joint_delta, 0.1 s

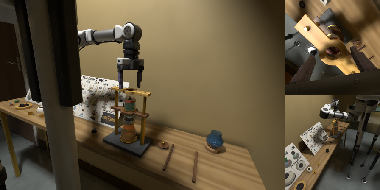R joints -42 102 69 140 67 94 29, 486 -149 301, 0 0 -100, 77 -64 0, 80. Torso joints 661. Base. Camera -72 -369 432, 92 26 -28, 29 -96 6

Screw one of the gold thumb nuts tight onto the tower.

R468512461488463519488503 B500500500
